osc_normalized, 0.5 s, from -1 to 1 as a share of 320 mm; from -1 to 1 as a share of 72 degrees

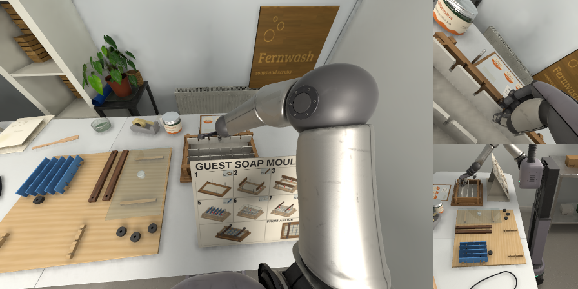R 578 -67 90, 7 0 -100, 99 -8 7, 0, tips 13 34 104, 20 46 105, 4 46 104, -8 36 47. Base. Head -6 49. Camera 129 -9 564, 66 -6 -75, -10 -100 0

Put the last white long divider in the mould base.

[-0.001, -0.005, -0.073, 0.000, 0.000, 0.000, 1.00, 0.000, 0.000, 0.000, 0.000, 0.000, 0.000, 0.000, 0.000, 0.000, 0.000, 0.000, 0.000, 0.000, 0.000, 0.000, 0.000, 0.000]
